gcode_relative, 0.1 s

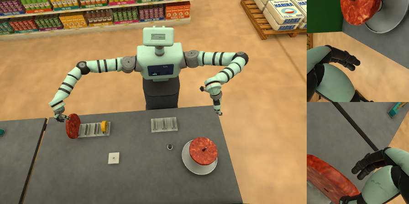R 401 -702 1024, 0 26 -97, 2 -96 -26, 39, tips 12 13 104, 20 65 105, 5 65 105. L 437 343 1138, -28 53 -80, -93 6 36, 75, tips 13 4 104, 20 -83 106, 5 -83 105. Base. Camera 918 -28 2051, -51 -4 -86, 4 100 -6

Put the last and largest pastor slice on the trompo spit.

T1 G91 G1 X0.6 Y0.2 Z-9.8 A0.0 B0.0 C0.0 S39.1
